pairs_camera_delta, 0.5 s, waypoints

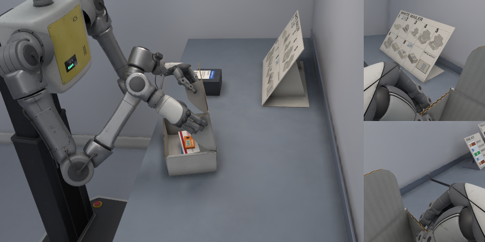R 59 4 1395, 71 38 60, 40 48 -78, 0, tips 19 50 132, 24 67 136, 7 63 134, -11 55 130. L 50 -119 1595, 60 80 -1, -64 48 -61, 0, tips 17 -42 133, 26 -58 136, 7 -56 135, -11 -59 130. Base. Camera 988, -8 -83 -56

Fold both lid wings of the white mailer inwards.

R: position x=-5 y=+3 z=-5 rotation rx=+0.3 ry=+1.3 rz=+1.0 thumb thumb_x=+2 thumb_y=+23 thumb_z=-12 index index_x=-2 index_y=-22 index_z=-8 middle middle_x=-1 middle_y=-7 middle_z=-3 ring ring_x=+0 ring_y=+0 ring_z=+0 | L: position x=+8 y=+2 z=-7 rotation rx=+0.4 ry=+3.2 rz=+2.5 thumb thumb_x=+3 thumb_y=-28 thumb_z=-14 index index_x=-5 index_y=+20 index_z=-9 middle middle_x=-1 middle_y=+9 middle_z=-4 ring ring_x=+0 ring_y=+0 ring_z=+0 | base forward=+0 left=+0 turn_left=+0.0
